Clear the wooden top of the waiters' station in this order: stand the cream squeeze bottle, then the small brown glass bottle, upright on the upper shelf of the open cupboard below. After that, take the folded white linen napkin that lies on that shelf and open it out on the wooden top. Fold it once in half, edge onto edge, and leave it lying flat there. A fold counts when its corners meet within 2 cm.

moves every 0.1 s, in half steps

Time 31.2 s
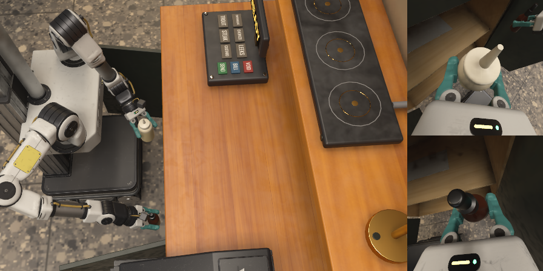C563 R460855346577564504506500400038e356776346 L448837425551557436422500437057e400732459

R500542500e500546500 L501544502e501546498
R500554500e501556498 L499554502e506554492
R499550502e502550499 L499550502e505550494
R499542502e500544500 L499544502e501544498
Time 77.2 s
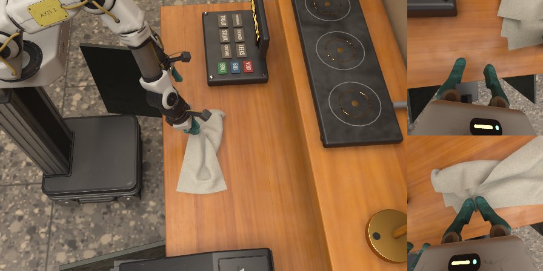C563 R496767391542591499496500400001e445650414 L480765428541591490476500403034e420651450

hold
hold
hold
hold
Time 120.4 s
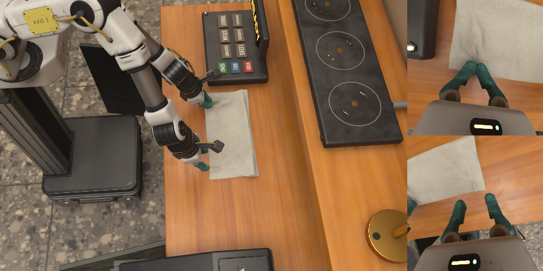C563 R502754361541591503506500400035e445650401 L506775418548588501502500400002e426682449

L494494502
L490492503
L486490502
L484494501
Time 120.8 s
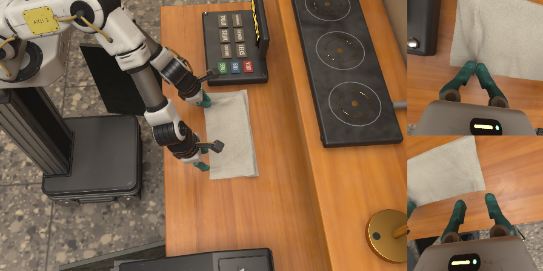C563 R502754361541591503506500400035e445650401 L504774418547588501501500400001e425680448

L484498501
hold
hold
hold
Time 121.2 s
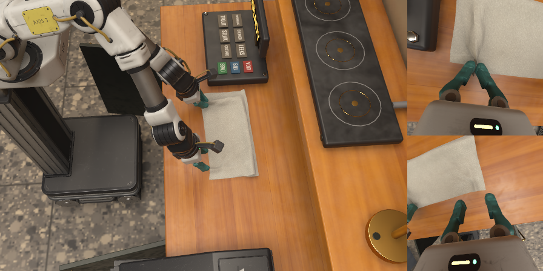C563 R502754361541591503506500400035e445650401 L503774418547588501501500400001e424679447

hold
hold
hold
hold
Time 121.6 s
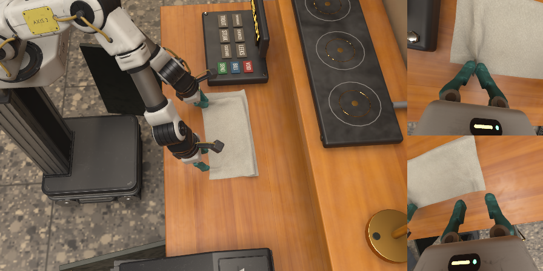C563 R502754361541591503506500400035e445650401 L503774418547588501502500400001e424679447

hold
hold
hold
hold
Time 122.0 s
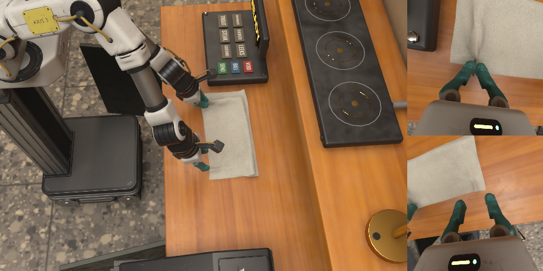C563 R502754361541591503506500400035e445650401 L503774418547588501502500400001e424679448

hold
hold
hold
hold
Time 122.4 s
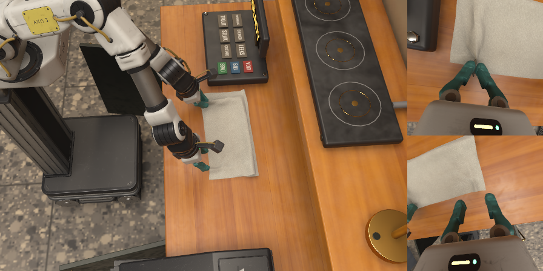C563 R502754361541591503506500400035e445650401 L503774418547588501502500400001e424679448

L496502501
L494508500
L494510500
L496508501500500500511
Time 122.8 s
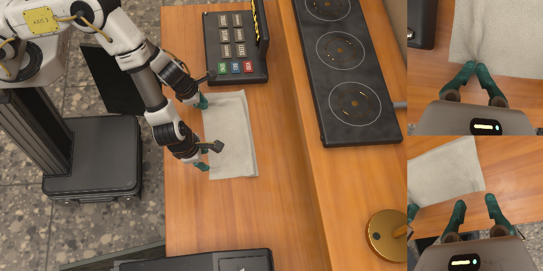C563 R502754361541591503506500400035e445650401 L502776418547588501501500400001e424680447

L498502507
L498502513499500498521
L498502515500500500500
L496502516501500502526
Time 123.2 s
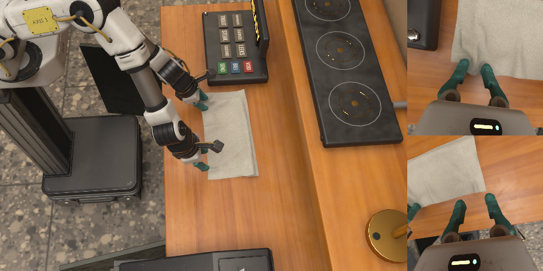C563 R502754361541591503506500400035e445650401 L502775419548588501501500400027e424679447

L497506518
L499506517500500500508
L499506517
L498506513
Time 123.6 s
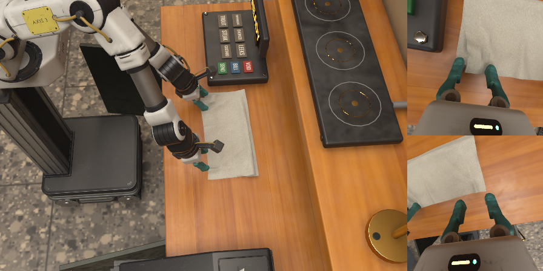C563 R502754361541591503506500400035e445650401 L502775421548588500501499400039e425678448

hold
hold
hold
hold
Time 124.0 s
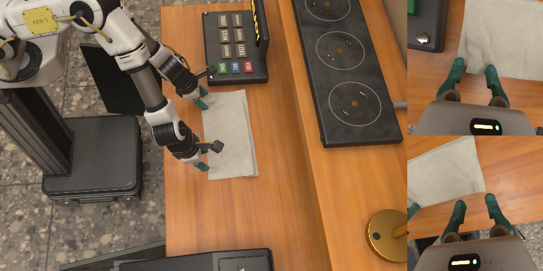C563 R502754361541591503506500400035e445650401 L502775422548588500501499400039e425677448

hold
hold
hold
hold
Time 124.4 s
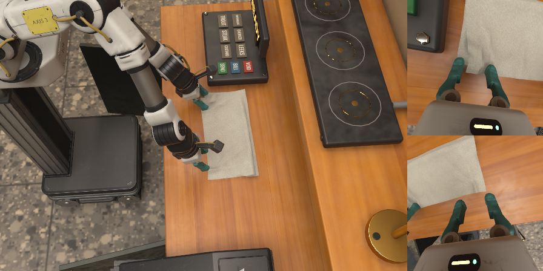C563 R502754361541591503506500400035e445650401 L502775422548588500501499400039e425677448

hold
hold
L496504514502500499504
L495504520502500499508
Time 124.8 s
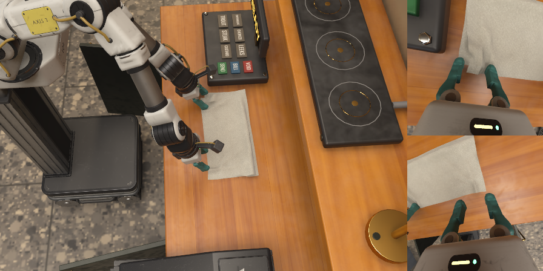C563 R502754361541591503506500400035e445650401 L502775423548588500501499400039e425677448

L496502522
L497502520
L500502513
L502502508
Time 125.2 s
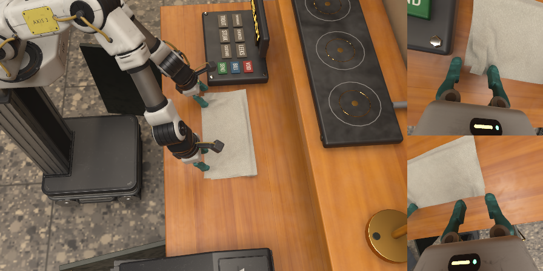C563 R502754361541591503506500400035e445650401 L502775425548588500501499400047e425675448

L504502505
L504500505
L501490504
L499472502
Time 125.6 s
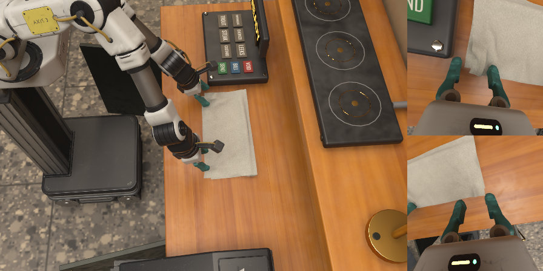C563 R502754361541591503506500400035e445650401 L503774426548588500501500400047e426675449

L488444501
L473424500
L458424500
L452436499
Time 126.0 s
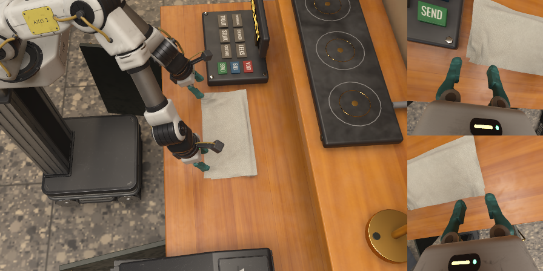C563 R502754361541591503506500400035e445650401 L498761425548588500501500400047e421662447

L467462501
L486484502
hold
hold
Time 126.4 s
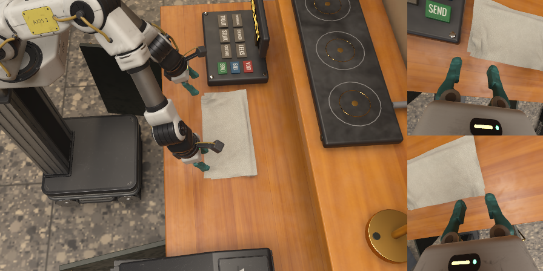C563 R502754361541591503506500400035e445650401 L495757425548588500501500400047e418656446

hold
R503534512499500498488
R512570519
R514582519499500498500
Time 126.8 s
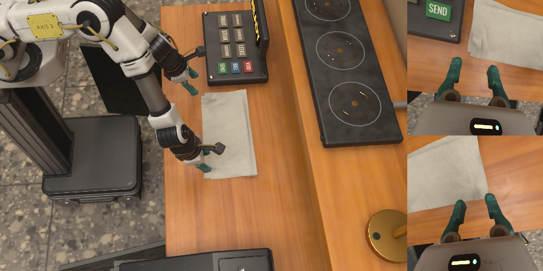C563 R504764363541591503507500400032e447655400 L495757425548588500501500400047e418656446

R511568516
R505552511499500496500
R500536506e508536498
R497522503e506528500
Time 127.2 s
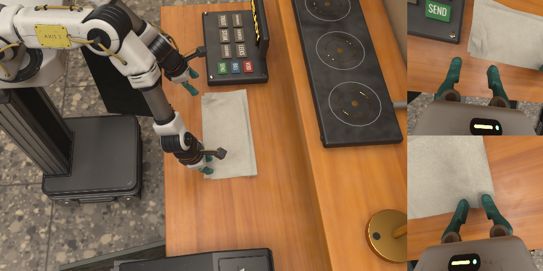C563 R505774365542591503507500400023e449664398 L495757425548588500501500400047e418656446

R497514503e503518497
R498508501
R500506500500500500506
R499506498501500502500
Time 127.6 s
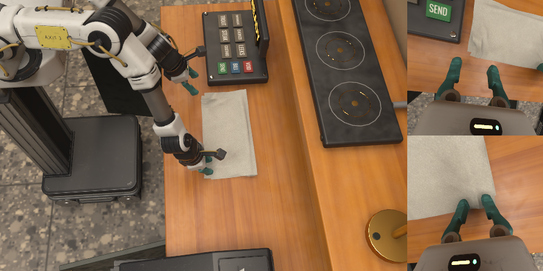C563 R505775365543590503507500400023e450666398 L495757425548588500501500400047e418656446

R501506496501500502512
R502506493
R502506491500500500507
R502506491
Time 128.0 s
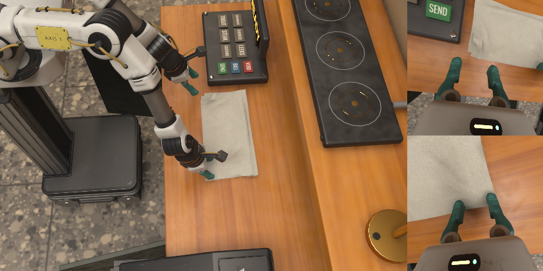C563 R506775363542591503507500400040e450667397 L495757425548588500501500400047e418657446

R501506496
R501506498
hold
hold
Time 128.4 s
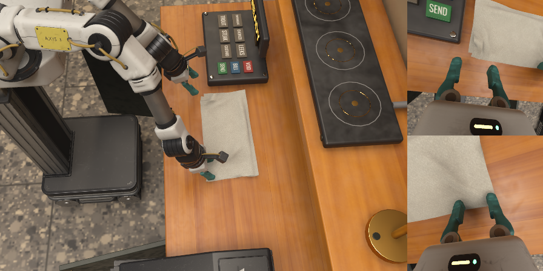C563 R506775363542591503507500400040e450667397 L495757425548588500501500400047e418657446

R500504500499500502500
R500494500
R498480501
R490454501
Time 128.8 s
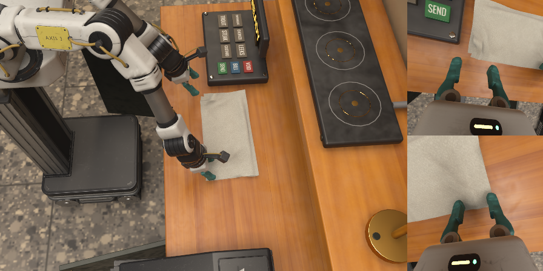C563 R507773362541591503507500400041e450666398 L495758425548588501501500400047e418657446

R480432502
R471420502
R469420501
R477448500
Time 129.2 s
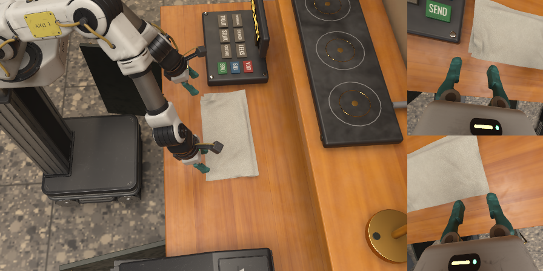C563 R502758362542591502507499400041e446652400 L495757425548588500501500400047e418656446

R490478501
hold
hold
hold
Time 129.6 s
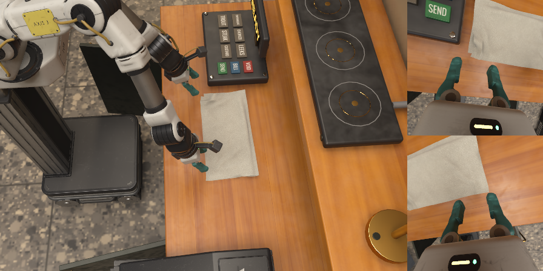C563 R501757362541591502507500400041e446650400 L495758425548588501501500400047e418656446

R498530507501500498505e510528499 L503522468500496500500
R499560511 L511548436501492502500
R500570508 L514560427501492502500
R504560505 L514558440500494500500
